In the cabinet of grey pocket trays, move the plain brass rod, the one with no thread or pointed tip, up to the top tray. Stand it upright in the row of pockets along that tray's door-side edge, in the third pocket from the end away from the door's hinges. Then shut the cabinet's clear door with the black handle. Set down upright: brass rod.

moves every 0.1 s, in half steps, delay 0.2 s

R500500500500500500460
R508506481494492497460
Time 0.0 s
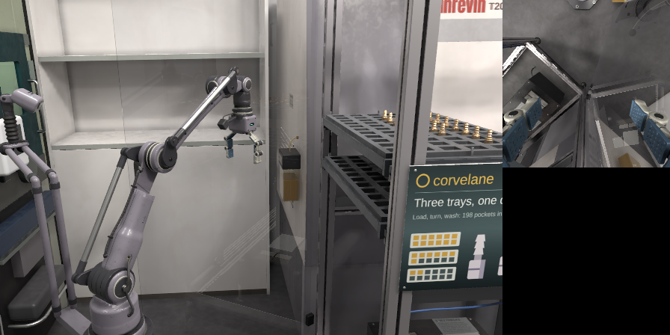C516 R489584567500600500425500567106

R520516451485482492460
R531522431478476489460
R535520427474474489468
R537516428474474489500
R539514430474472489500
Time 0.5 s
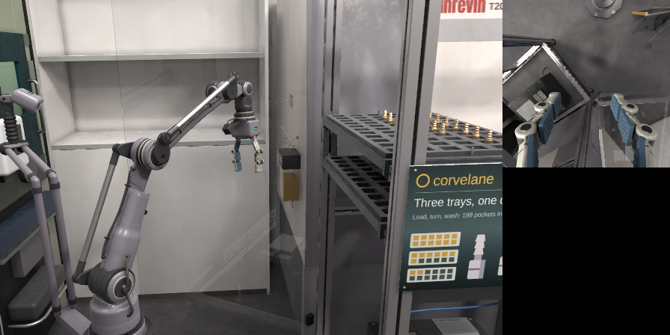C516 R494588556507599489417512555061

R540512434476472487500
R542510436476474487500
R542508440474474487500
R545506444474474489500
R545502446476474489500
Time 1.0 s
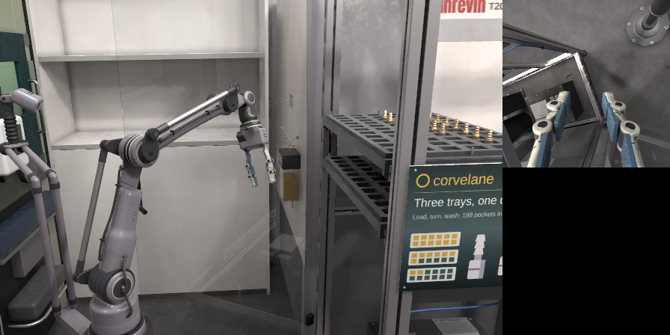C516 R505592538522593470409531528042

R547500447476472487500
R546498451474472487500
R547498455474474487500
R547496459476474487500
R547494461476472489500
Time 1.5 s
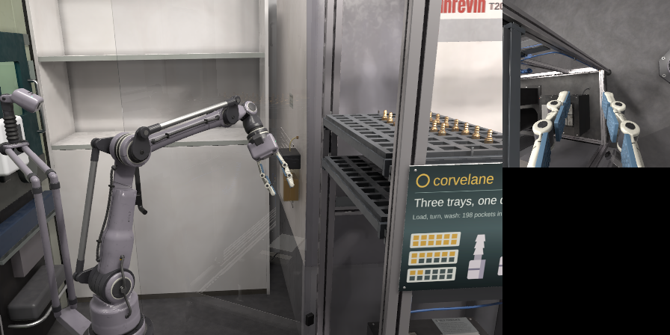C516 R517592524541581458410543496042

R546492466476472489500
R546492470476474487500
R545492474476474487500
R543490478476474489500
R544488480474474489500
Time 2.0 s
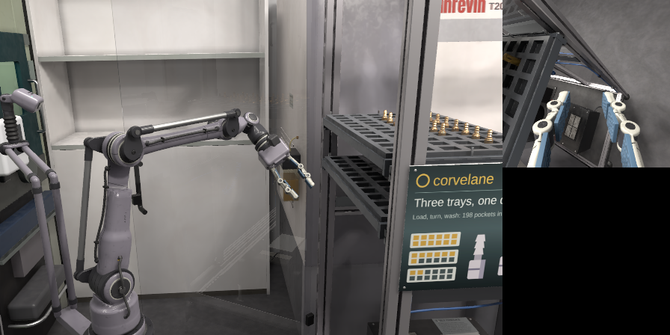C516 R528591515558567454419548467042

R542490484476472487500
R541490488476472487500
R539488491476474487500
R538488495476474489500
R536490499476472489500
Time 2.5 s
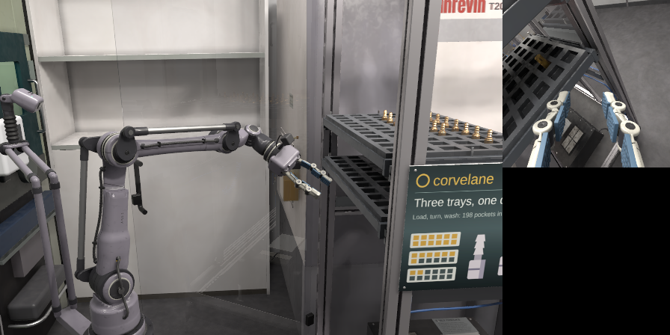C516 R540588510576550458436545438042

R533490502476472487500
R531492504476472487500
R529492506476474489500
R525492509476474489500
R522494513476472487500
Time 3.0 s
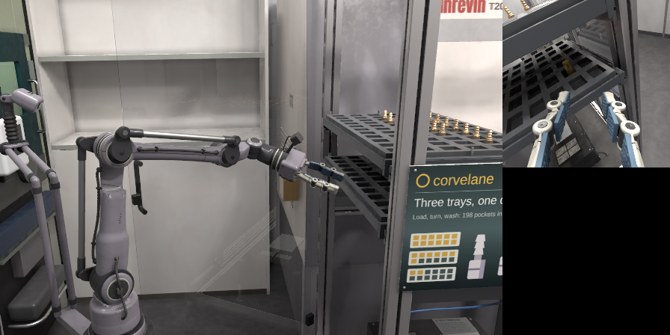C516 R550585510591531471461533414042

R520496515476472487500
R519498518476474489500
R515500518476474489500
R513502520476472489500
R509504521476472489500
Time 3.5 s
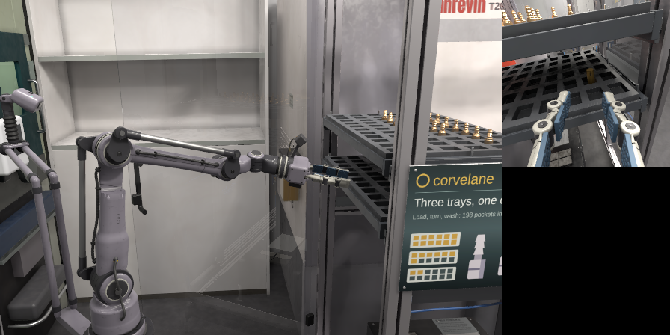C516 R556584514598516489487514402042

R506504515483480492500
hold
R500500502498498498500
hold
hold
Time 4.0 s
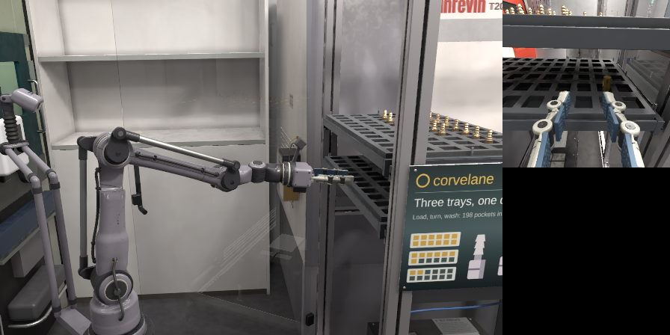C516 R557584518600509504504500400042

R506502497
R530510484
R555520471502498498500
R568524463
R570524462500498498500
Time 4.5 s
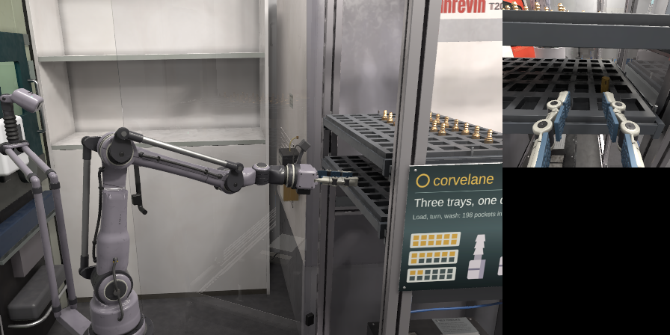C516 R562586516600508504504500400042

R568524465500500498500
R566522469500500498500
R565518475500500498500
R561512486
R560508494
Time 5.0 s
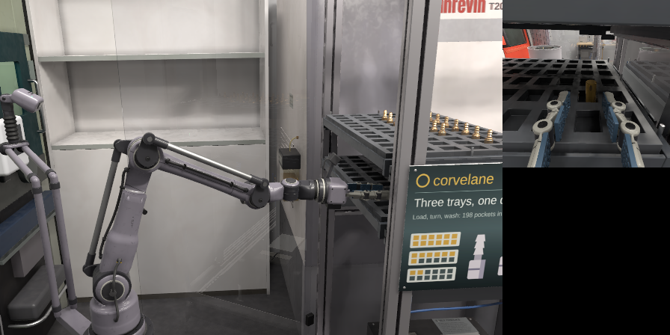C516 R579591507600506506506500400042

R557504501
R543500502
R527500503
R512500500
hold
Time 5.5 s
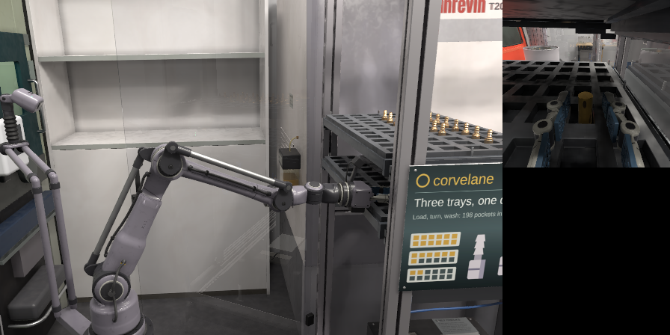C516 R594593506600506506506500400042

hold
R500500500500500500460
R500500500500500500460
R500500500500500500460
R500500500500500500473
hold
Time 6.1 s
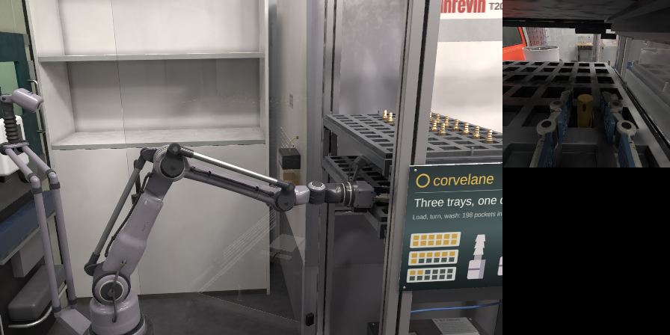C516 R595593506600506506506500400027

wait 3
R498486500
R494472501
R486466500
R474466499
R447476497
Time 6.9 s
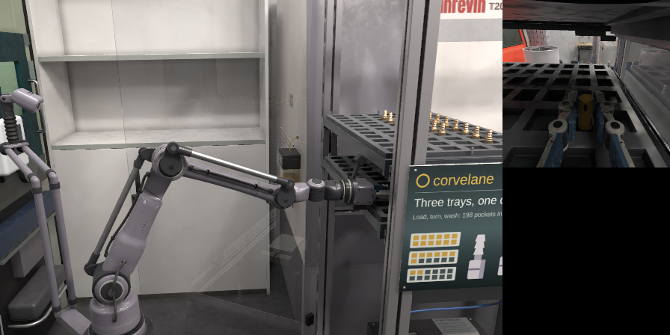C516 R595590506600506506506500400018

R419488495
R404492495
R405488497
R412470504
R423450512
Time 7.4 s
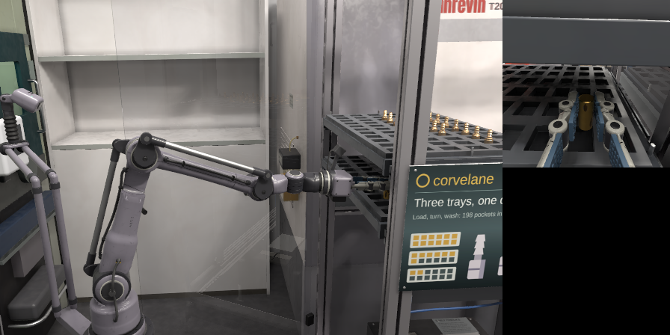C516 R578585505600506506506500400018

R449428525
R474412532500500498500
R489404538
R497402539
R509408537
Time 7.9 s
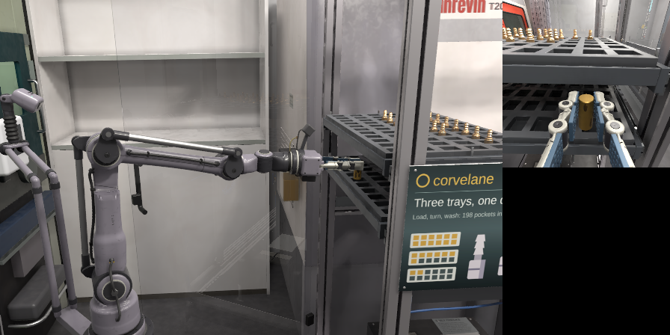C516 R562570509600506506506500400018

R523418533
R544444526
R561470520
R568490509
R565502505
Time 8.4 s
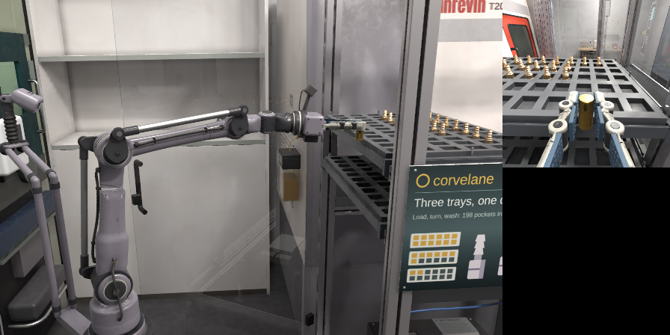C516 R564549518600506506506500400018

R540504501
R514502500
hold
hold
R500520500
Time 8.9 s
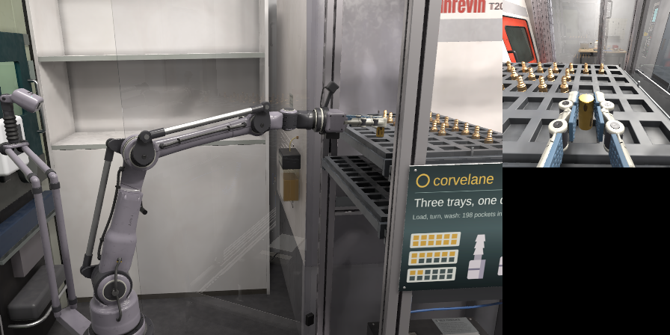C516 R579547520600505506506500400018

R502538502
R502534502
R502518500
R500508500
hold
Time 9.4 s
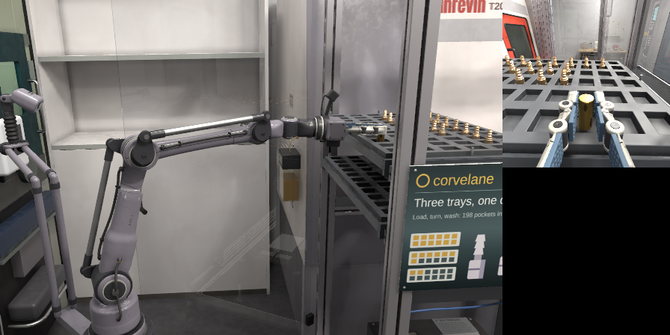C516 R579553520600505506506500400018

hold
R502504500500500502524
hold
hold
hold
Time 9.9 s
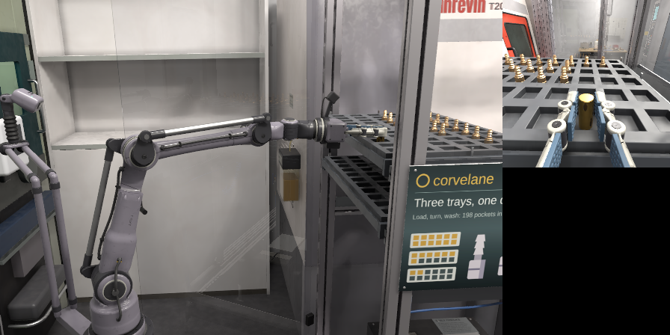C516 R579554520600505506506500400021

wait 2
R471496498
R441492498502500500500
R419494501502502502500
R411496500503504504500
R401502501507508505500
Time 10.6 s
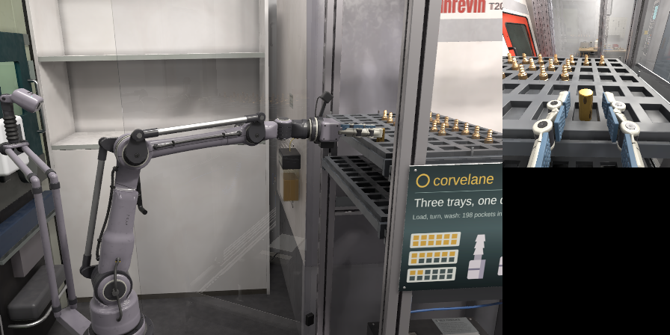C516 R575553520600505506506500400042

R395510502511512509500
R391518502512514515500
R393524500513516519500
R393528498513516520500
R393530498513516520500
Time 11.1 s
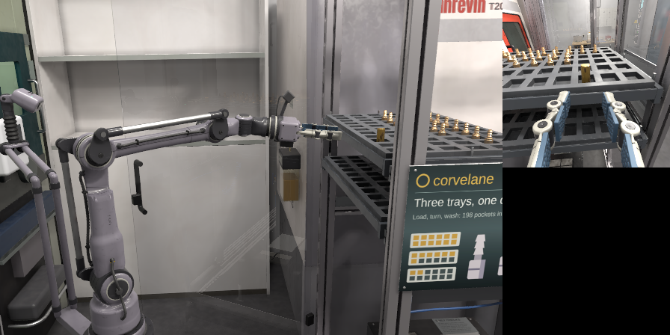C516 R547555520599512499498507400042

R391528500513516522500
R391524500511514525500
R391520498509512525500
R391520498509512525500
R389520499511512525500
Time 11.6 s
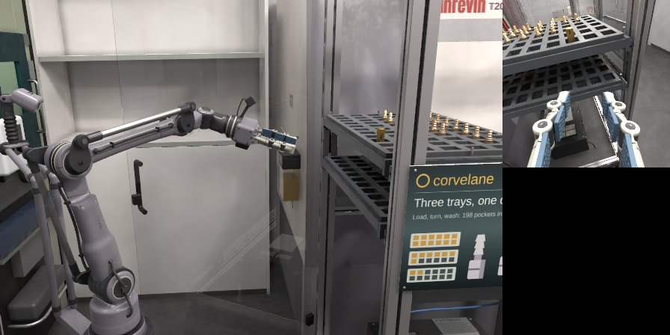C516 R518562520594531488482516403042

R389520499511512525500
R389520499509512525500
R391522500507512525500
R391522500509512525500
R389522501510512527500
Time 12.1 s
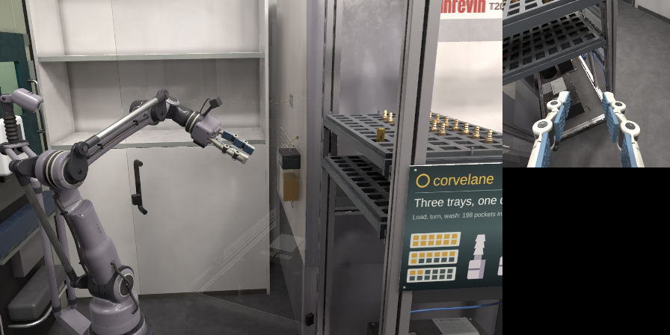C516 R491567519585550483470520407042

R389522501510512527500
R389522501507512525500
R389520501507512525500
R389520503508512527500
R389520503508514527500
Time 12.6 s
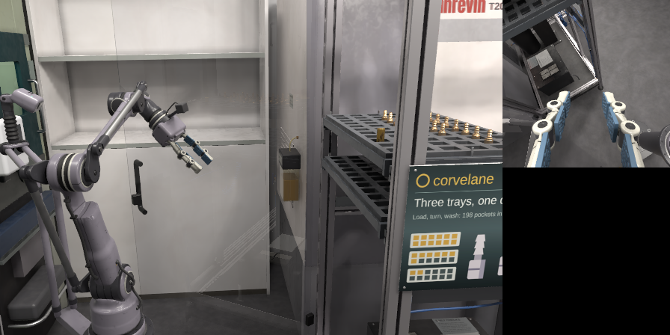C516 R458573519568570480455519413042

R387522503506514527500
R388522505506514527500
R386524509506514527500
R389522515504514528500
R390522521500516528500
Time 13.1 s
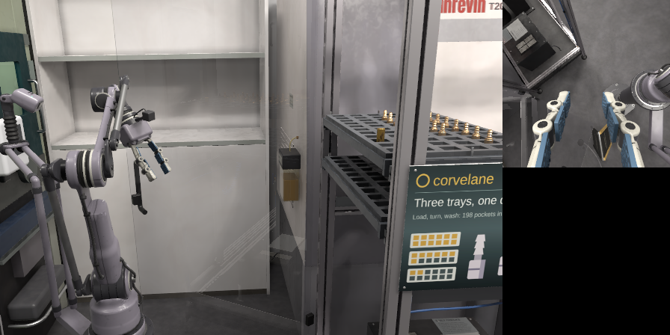C516 R429579520548585479442512420042

R391520533497518527500
R397518546497520523500
R405518561496518519500
R415518572494516515500
R430520584495510509500
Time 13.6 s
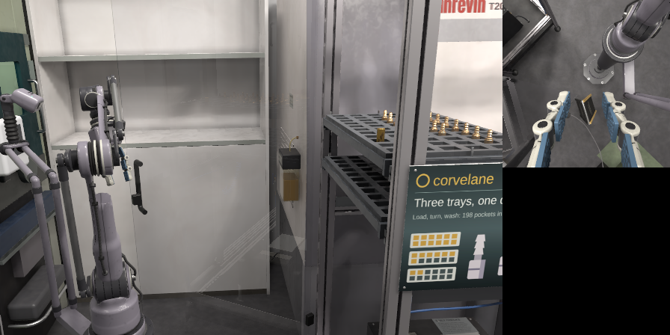C516 R400584527525593473429499429042

R448522592496504503500
R466522595498496498500
R486520591499488494500
R505518584501482490500
R520516576500478486500
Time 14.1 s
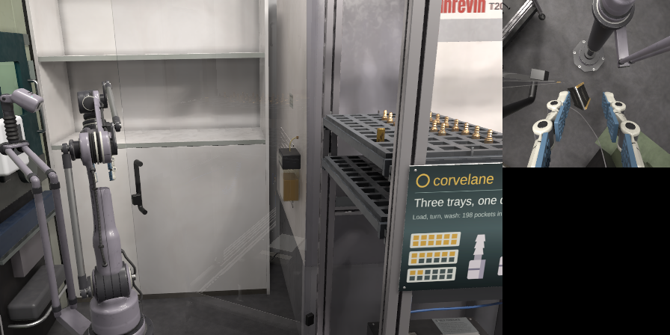C516 R384589548518593468425492434042

R533514566500476486500
R540512555500478488500
R546510542499482490500
R547506532497484490500
R529504518497490494500
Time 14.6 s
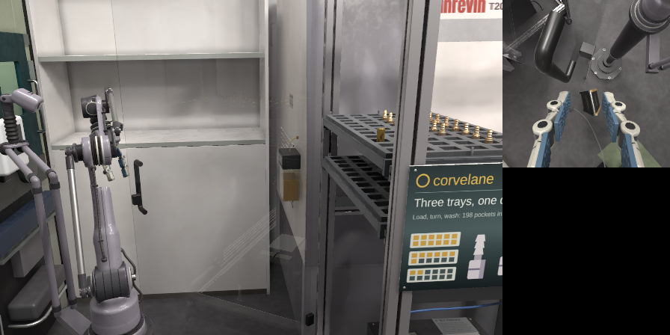C516 R389593568534590472439499421042

R511502507
hold
hold
R519498489
R536498479
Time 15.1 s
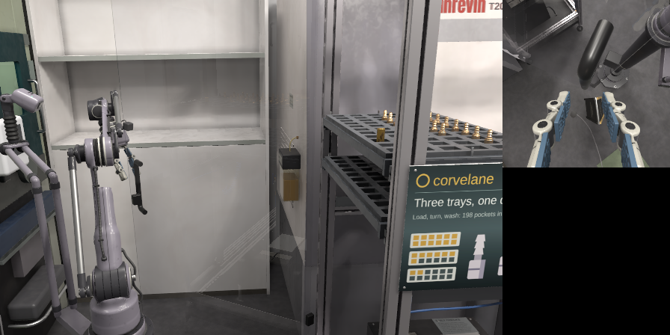C516 R396594572540588473445499417042

R536498479
R524500485
R513500492
hold
hold
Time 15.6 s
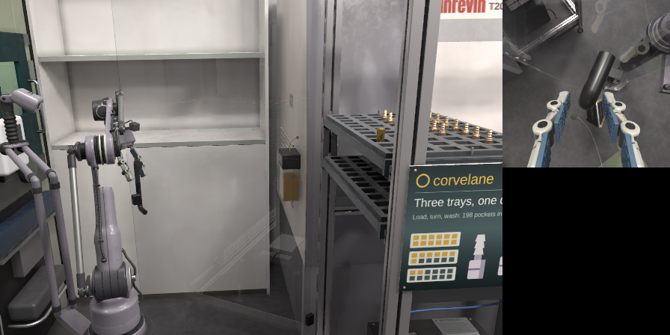C516 R403594568540588473445500417042

R500500500500500500460
R500500500500500500460
R500500500500500500460
R500500500500500500468
R500500500
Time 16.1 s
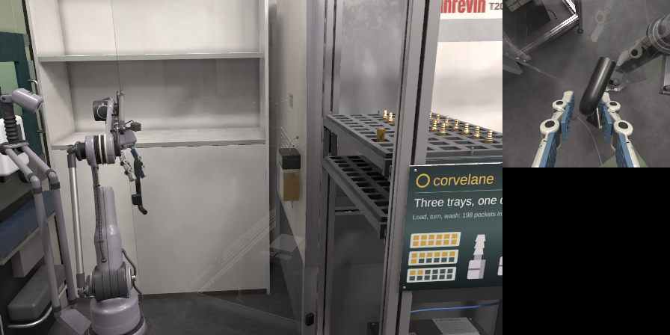C516 R403594568540588473445500417020

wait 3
R510500483500498500500
R524502465500496500500
R537502443500496500500
R546500433500496500500
R556500422500496498500
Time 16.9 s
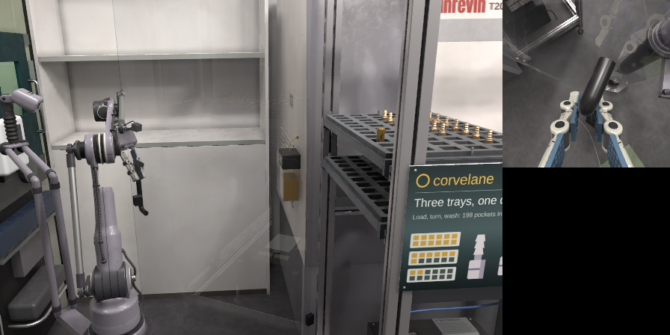C516 R404594566540588474446500416015

R562500417500496498500
R567500414500496498500
R570500416500494500500
R572500420500494500500
R574500421500496500500
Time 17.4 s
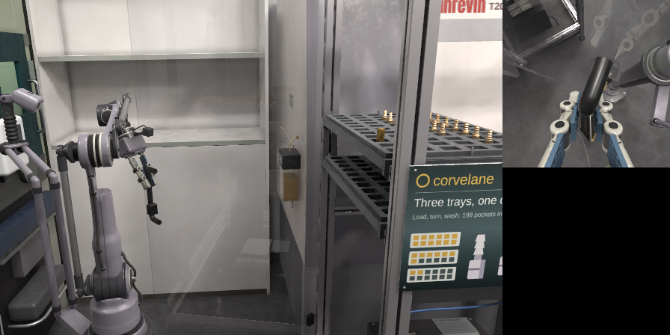C516 R420594543542588477453500412015

R579500423500496498500
R579500425500494498500
R581498429500494498500
R584498430500496498500
R586498434500496498500
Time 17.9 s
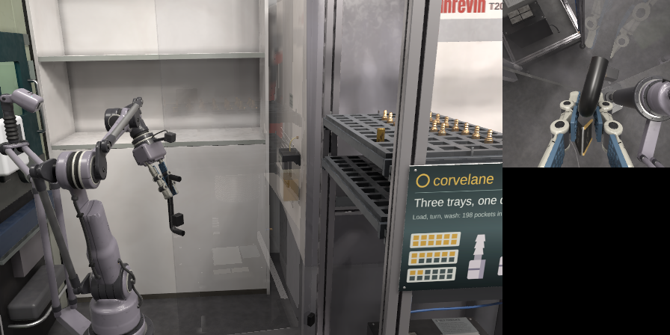C516 R438594524543588480459500409015

R588498436500494498500
R589498440498494498500
R591498443498494498500
R594498445500494498500
R596498447500496498500
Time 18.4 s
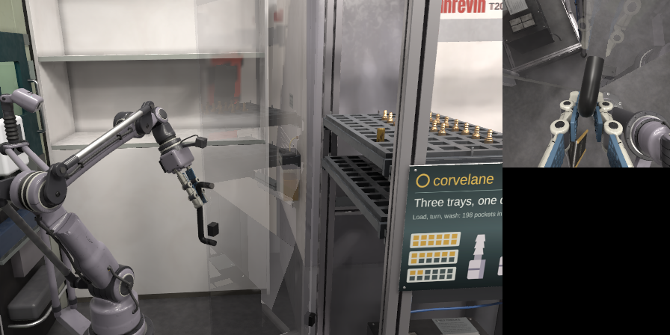C516 R463594505545588484467500406015

R597498453500496498500
R599498455498494498500
R599498458498494498500
R602498460498496498500
R602498464498496500500
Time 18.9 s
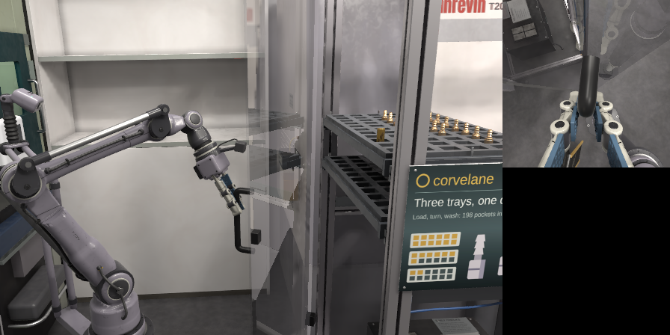C516 R486594493546588488473501404015

R605498468500494500500
R605498472500494498500
R609498473500496498500
R610498477498496500500
R609498481498494500500
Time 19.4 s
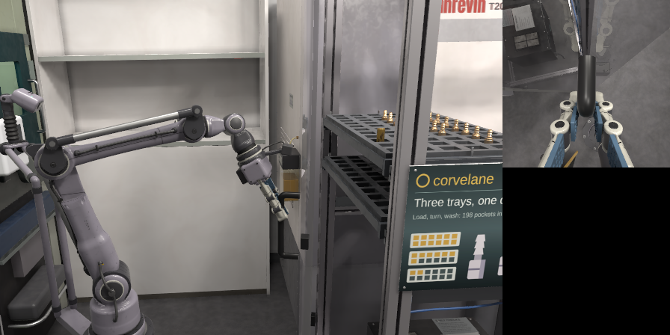C516 R516594482547588492482501402015

R601498485500494498500
R593500488500496498500
R580500491500498498500
R568500495498498500500
R552500495
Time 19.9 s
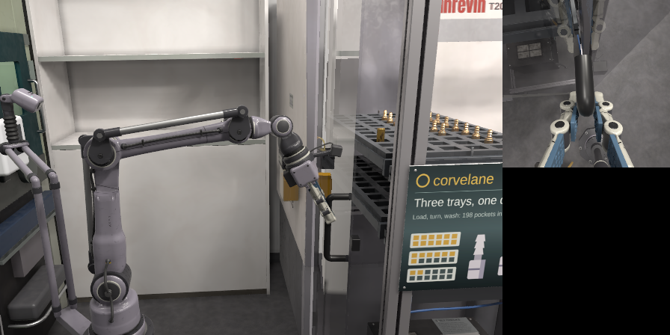C516 R542594478547588495489501401015

R540500497498500500500
R528500498
R520500497
R508500499
R504500497500502500500
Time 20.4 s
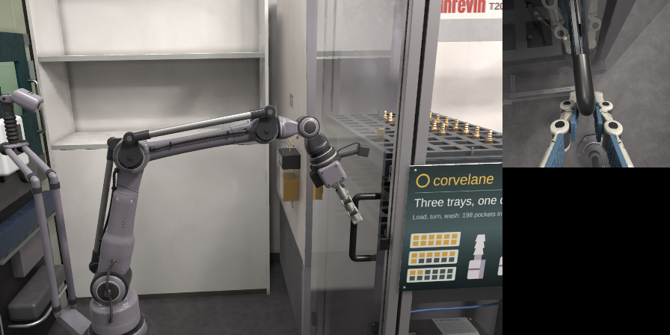C516 R556594477548588496492500400015

hold
hold
R504500497500502500527
hold
hold
hold
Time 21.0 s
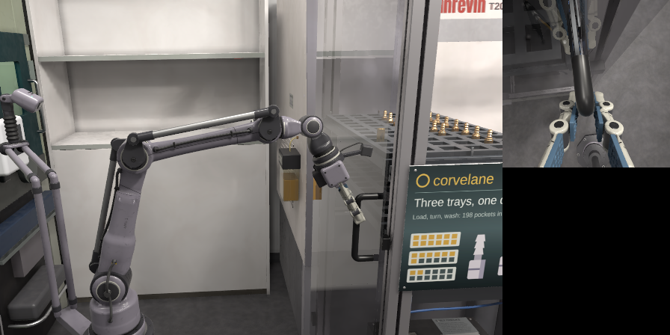C516 R557594476548588496491500400023

R495500505
R471494506
R444486505
R428482506
R426480504
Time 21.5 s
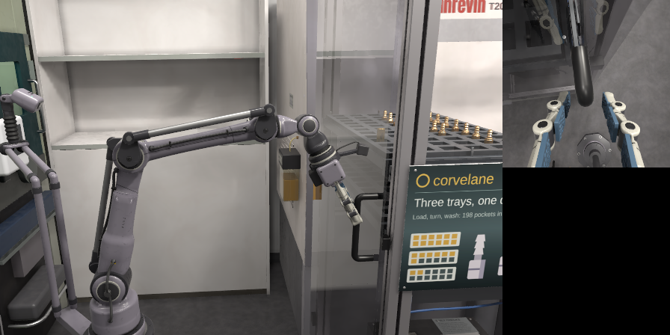C516 R553593477548588496491500400042

R425480500
R431480497
R457488498
R486496498
hold
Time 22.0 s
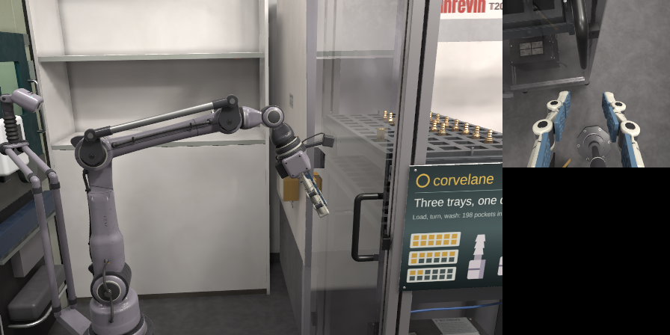C516 R534588477548588496491500400042

R500500500
hold
hold
hold
hold
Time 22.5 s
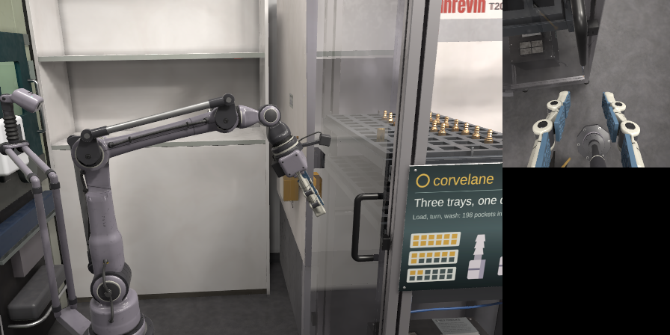C516 R534588477548588496491500400042

hold
hold
hold
hold
hold
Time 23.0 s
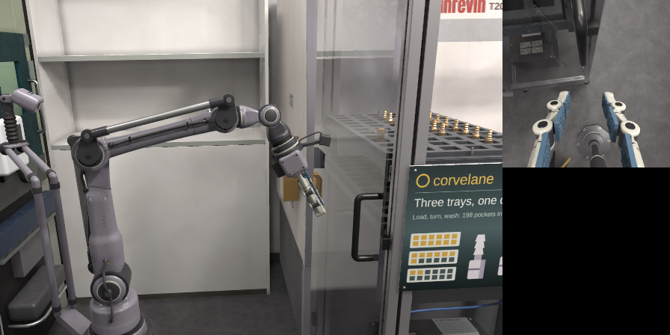C516 R534588477548588496491500400042

done
